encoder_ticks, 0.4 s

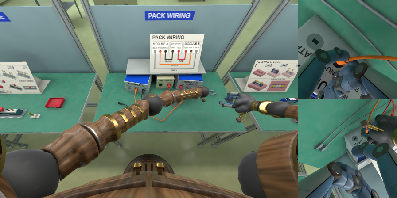R joints 93 106 -136 117 42 5 38, 544 -546 206, 65 30 -69, 63 29 72, 0, tips 0 35 115, 25 0 179, 0 -8 140, -25 0 179. L joints -34 60 -72 34 16 -62 81, 750 -377 64, 65 -3 -76, -76 4 -65, 0, tips 0 -34 114, 12 3 178, 0 8 139, -12 3 178. Torso joints 496. Base. Head 0 56. Camera 105 -7 878, 56 0 -83, 0 -100 0
3105,3250,498,3376,2523,2108,2482,0,0,35,115,25,0,179,0,-8,140,-25,0,179,1658,2729,1234,2438,2232,1342,2972,0,0,-34,114,12,3,178,0,8,139,-12,3,178,496,0,0,2048,2049,2686

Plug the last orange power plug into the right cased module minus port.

3101,3250,496,3372,2524,2109,2483,0,0,34,121,25,0,180,0,-16,127,-25,0,179,1626,2747,1250,2355,2247,1388,2948,0,0,-34,122,0,-1,172,0,15,127,1,-1,170,496,0,0,2048,2048,2686
